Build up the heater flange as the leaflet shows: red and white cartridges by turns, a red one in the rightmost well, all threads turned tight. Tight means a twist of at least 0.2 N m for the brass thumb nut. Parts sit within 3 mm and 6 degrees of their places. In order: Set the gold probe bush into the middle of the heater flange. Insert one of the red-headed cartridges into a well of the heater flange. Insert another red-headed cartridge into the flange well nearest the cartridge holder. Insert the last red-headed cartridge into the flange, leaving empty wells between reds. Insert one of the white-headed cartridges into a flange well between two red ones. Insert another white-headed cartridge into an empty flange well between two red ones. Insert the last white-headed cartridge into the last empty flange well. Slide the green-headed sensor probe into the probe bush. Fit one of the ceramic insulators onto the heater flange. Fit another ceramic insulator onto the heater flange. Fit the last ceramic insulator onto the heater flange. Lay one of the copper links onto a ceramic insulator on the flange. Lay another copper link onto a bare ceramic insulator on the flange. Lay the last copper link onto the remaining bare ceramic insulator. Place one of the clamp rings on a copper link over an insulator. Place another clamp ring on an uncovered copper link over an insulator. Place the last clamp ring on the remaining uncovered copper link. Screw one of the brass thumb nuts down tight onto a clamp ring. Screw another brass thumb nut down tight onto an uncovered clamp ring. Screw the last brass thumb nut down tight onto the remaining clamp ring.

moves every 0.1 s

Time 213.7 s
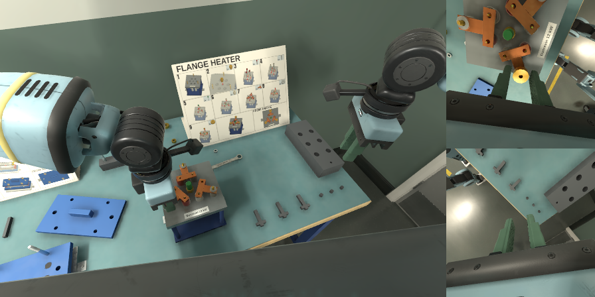C550 R570592323500600500518500598023e632535280 L468612304500600501544501410032e398530290 E493550

L500500500500444500500
L501500500500444500500
L500500500500444500500e501499501
L499500500500444500500
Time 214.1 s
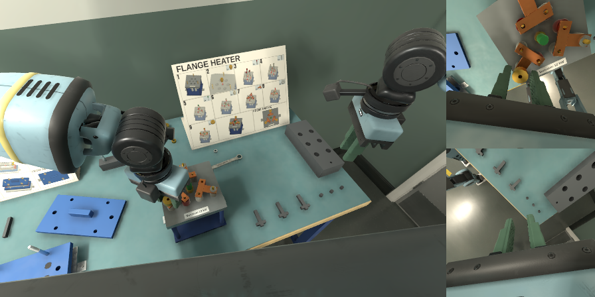C550 R570592323500600500518500598023e633535280 L469612304499600501596501474032e398529290 E493550

L500500500500444500500e501499500
L500499500500444500500
L500500500500445500500e501499500
L500501500500444500500
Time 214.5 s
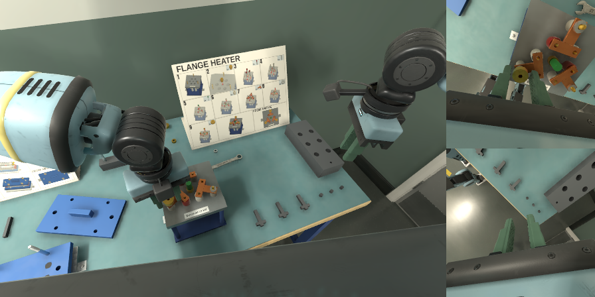C550 R570592323500600500518500598023e633535280 L468612304499600500584501554032e398529290 E493550

L500500501500447500500e500499500
L500500500500467500500
hold
hold
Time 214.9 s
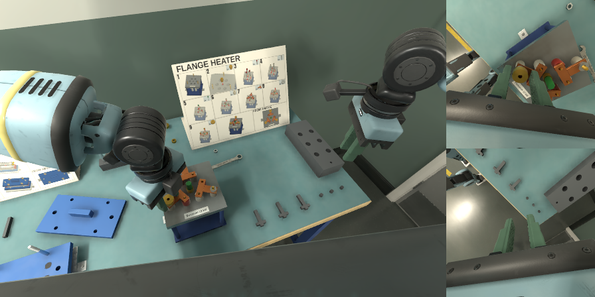C550 R570592323500600500518500598023e633535280 L468612304499600500547501588032e399529290 E493550

hold
L500500500500500500468
hold
hold
